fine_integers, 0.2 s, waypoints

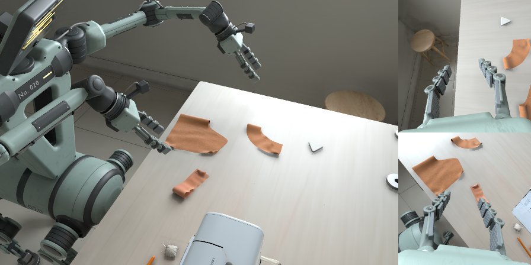R 488 17 129, 47 39 -79, 64 -77 0, 70. L 636 437 129, 63 13 -77, 20 -98 0, 70. Camera 833 -577 768, -27 69 -67, 93 37 1
48799,1739,12866,-26118,-9437,-8999,7035,63583,43686,12864,-28723,-2910,-10405,7007

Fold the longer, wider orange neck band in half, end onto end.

done
